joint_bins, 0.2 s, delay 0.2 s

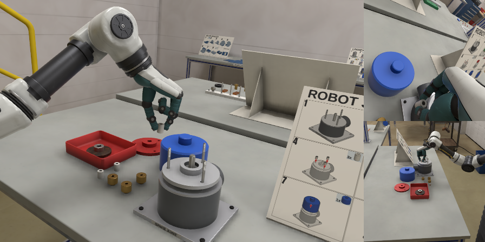R joints 40 36 86 15 -92 28, 551 -515 161, 0 1 -100, 80 -60 -1, 2, tips 15 34 124, 16 59 125, 7 44 64, -10 42 57, -22 41 52. Torso joints 337. Base. Camera 80 -902 387, 77 54 -33, 60 -80 8

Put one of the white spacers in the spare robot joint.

144 127 103 113 131 136 0 128 129 128 128 127 128 128 128 127 128 128 128 128 128 128 128 128 128 128
